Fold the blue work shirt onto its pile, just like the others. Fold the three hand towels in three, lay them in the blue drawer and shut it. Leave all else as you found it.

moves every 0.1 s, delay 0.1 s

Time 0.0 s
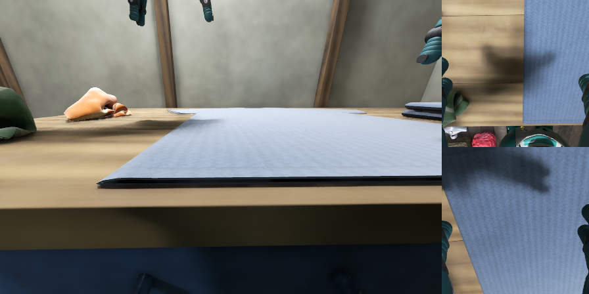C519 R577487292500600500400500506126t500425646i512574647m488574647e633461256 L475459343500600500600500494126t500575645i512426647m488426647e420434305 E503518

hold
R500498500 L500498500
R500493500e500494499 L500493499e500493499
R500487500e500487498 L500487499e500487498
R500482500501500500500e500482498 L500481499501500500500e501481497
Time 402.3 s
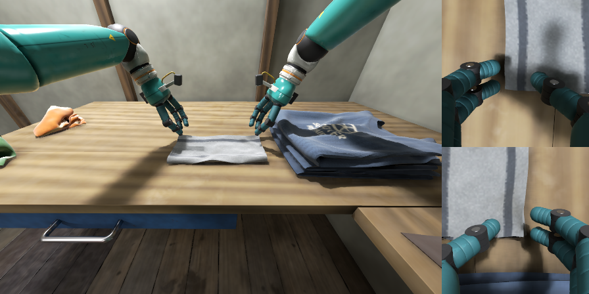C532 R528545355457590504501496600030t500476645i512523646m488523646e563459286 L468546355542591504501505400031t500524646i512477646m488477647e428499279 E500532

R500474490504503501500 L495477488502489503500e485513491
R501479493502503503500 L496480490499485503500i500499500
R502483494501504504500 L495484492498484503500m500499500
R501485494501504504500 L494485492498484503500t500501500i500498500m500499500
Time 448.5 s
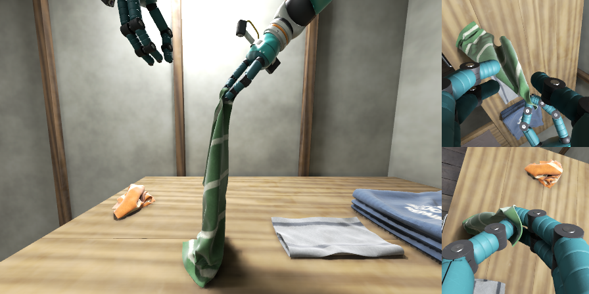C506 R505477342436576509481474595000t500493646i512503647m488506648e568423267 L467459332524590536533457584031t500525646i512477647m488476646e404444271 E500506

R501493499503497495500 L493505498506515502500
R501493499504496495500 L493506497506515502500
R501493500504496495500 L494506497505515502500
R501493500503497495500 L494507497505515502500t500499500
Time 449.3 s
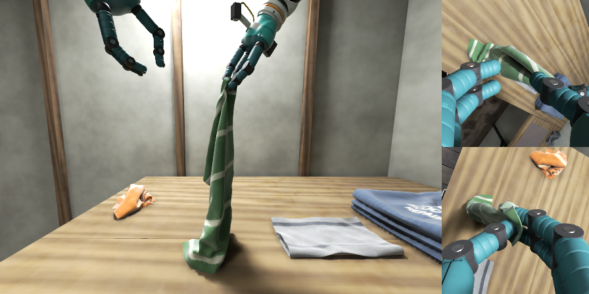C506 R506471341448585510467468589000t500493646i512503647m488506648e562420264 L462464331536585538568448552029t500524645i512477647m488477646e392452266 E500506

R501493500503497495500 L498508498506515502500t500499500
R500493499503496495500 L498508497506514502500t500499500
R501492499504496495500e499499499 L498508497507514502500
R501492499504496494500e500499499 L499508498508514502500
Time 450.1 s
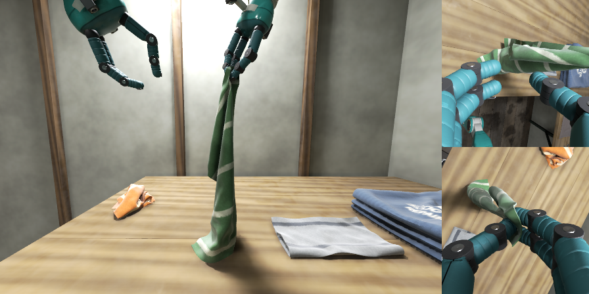C506 R507464340462591516451466580000t500494646i512503647m488506648e558418262 L461472328548578541584445505028t500523645i512478647m488478646e384461261 E500506

R501495499504496493500 L502516496511511501500
R501490500505495493500 L503513497512511501500t500499500
R501491499504495493500 L504514496511512500500i500501500
R501493499504495493500 L503515496511512500500
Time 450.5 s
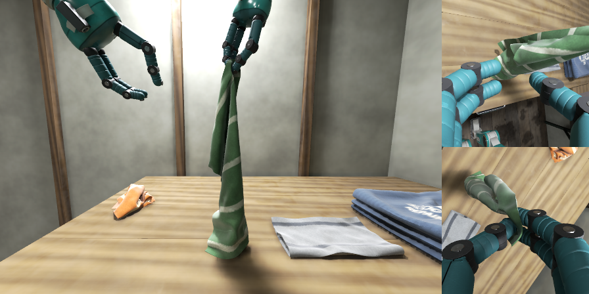C506 R508461340470594519441466574000t500494646i512503647m488506648e555416261 L462477327555571544583447481028t500523645i512478647m488478646e378466258 E500506

R500493499505495493500 L503514497511512500500
R501493499505496493500e499498498 L504515497511512501500
R501494499504496493500 L504515497511512501500
R501493499504495494500 L504513497511512500500
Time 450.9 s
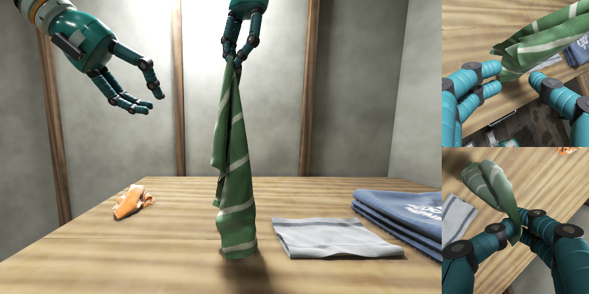C506 R508458340479595524433468567000t500494646i512503647m488506648e553416260 L464484325563564545578453458027t500522645i512478647m488478646e375473254 E500506

R500497500504495493500 L503515497511511500500m500501500
R500495500504496493500 L503513498512510501500
R500495499503497495500 L503512498513509501500
R501496499502498497500 L504513497514508500500
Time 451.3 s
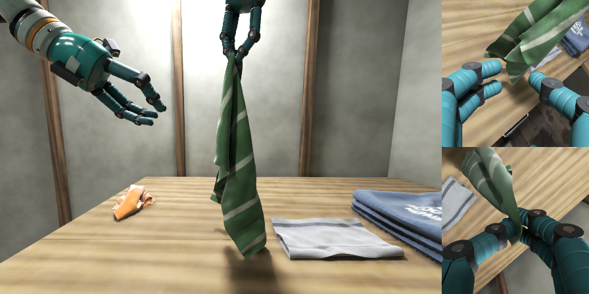C506 R509456340487595528426472561000t500494646i512503647m488506648e551415259 L466490324569556545570464438026t500522645i512479647m488479646e373479250 E500506

R501497499502498497500e502499499 L503512496515507499500
R500496499502498497500e503500500 L503511497515506499500
R500497499502498497500 L503512498515506500500
R500497499502498497500 L503512498515506500500
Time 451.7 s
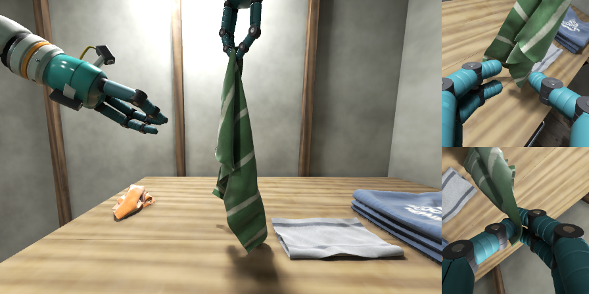C506 R509455340490595530423473558000t500494646i512503647m488506648e551414258 L467495323575545549562479424026t500522645i512479647m488479646e370485246 E500506

R500497499502498497500 L503512498515506499500
R500497500502498497500 L503511498514506499500e497514493
R500498500502498497500 L503509498511505500500
L502506499508503500500
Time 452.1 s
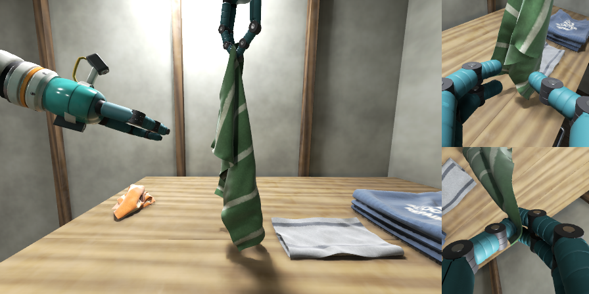C506 R509453340493594533420475554000t500494646i512503647m488506648e550413257 L469500322579534550555496416026t500522645i512479647m488479646e369491242 E500506

L501502499
R500500499
L500501500500500500500
hold
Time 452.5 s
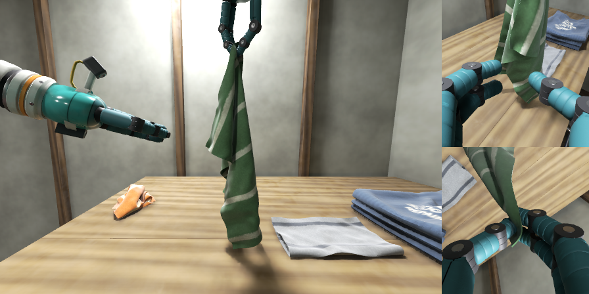C506 R509453339494594534419476554000t500494646i512503647m488506648e550412257 L469500322580531551553500415026t500522645i512479647m488479646e368494241 E500506

hold
hold
hold
hold
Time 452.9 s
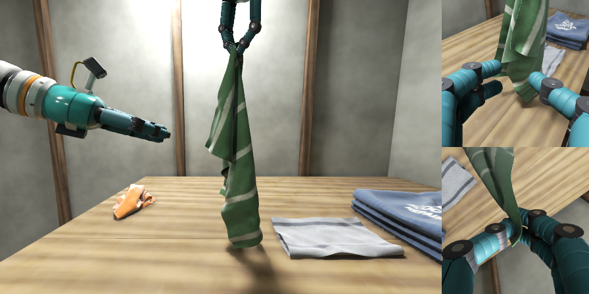C506 R509453339494594534419476554000t500494646i512503647m488506648e550412257 L469501322580531551553500415026t500522645i512479647m488479646e368494241 E500506

hold
hold
hold
hold
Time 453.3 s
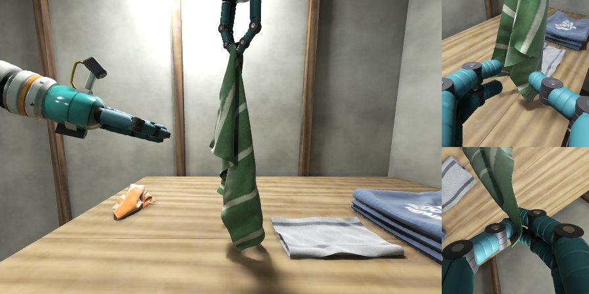C506 R509453339494594534419476554000t500494646i512503647m488506648e550412257 L469501322580531551553500415026t500522645i512479647m488479646e368494241 E500506

hold
hold
hold
hold
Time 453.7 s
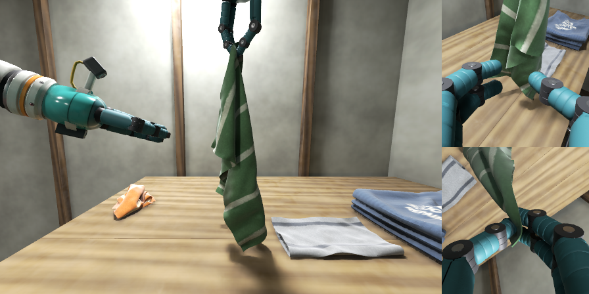C506 R509453339494594534419476554000t500494646i512503647m488506648e550412257 L469501322580531551553500415026t500522645i512479647m488479646e368494241 E500506

hold
hold
hold
hold
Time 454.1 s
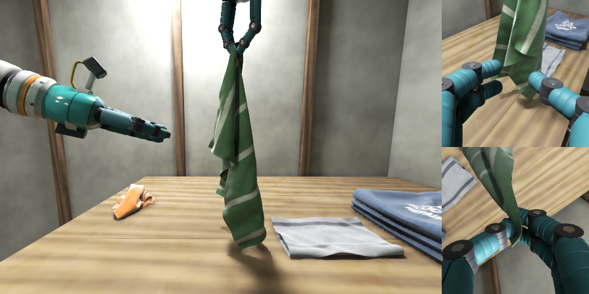C506 R509453339494594534419476554000t500494646i512503647m488506648e550412257 L469501322580531551553500415026t500522645i512479647m488479646e368494241 E500506

hold
hold
hold
hold
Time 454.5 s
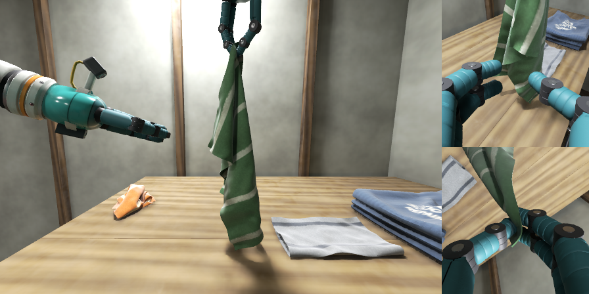C506 R509453339494594534419476554000t500494646i512503647m488506648e550412257 L469501322580531551553500415026t500522645i512479647m488479646e368494241 E500506

hold
hold
hold
hold
hold
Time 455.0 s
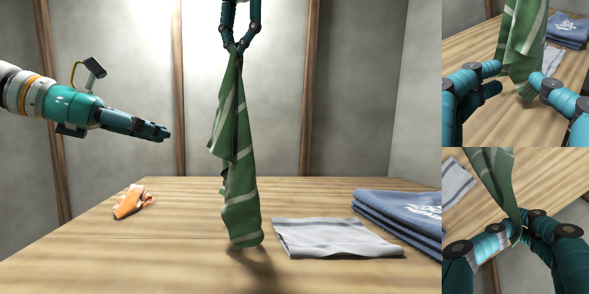C506 R509453339494594534419476554000t500494646i512503647m488506648e550412257 L469501322580531551553500415026t500522645i512479647m488479646e368494241 E500506

hold
hold
hold
hold
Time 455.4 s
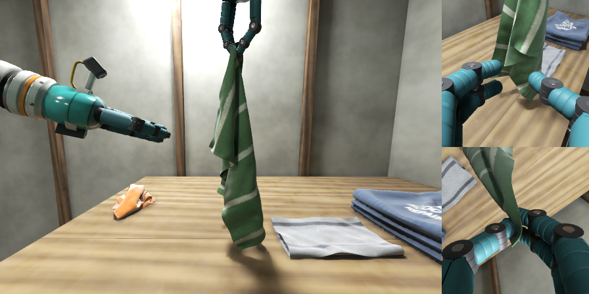C506 R509453339494594534419476554000t500494646i512503647m488506648e550412257 L469501322580531551553500415026t500522645i512479647m488479646e368494241 E500506

hold
hold
hold
hold
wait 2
